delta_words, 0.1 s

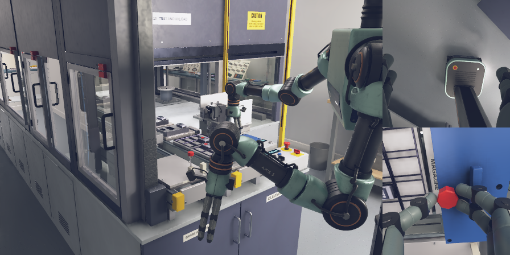R 212 513 1614, 0 100 0, 59 0 -81, 23, tips 0 -21 146, 12 20 146, -12 19 147. L 54 488 772, -13 99 3, 25 0 97, 126, tips 0 75 145, 12 -74 147, -12 -74 147. Base. Camera 798, 0 29 96, 100 0 0

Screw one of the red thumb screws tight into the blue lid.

R away 1 cw 6 close 7t500502500i500496501m500496500 L right 0 tipaway 0 B500500500
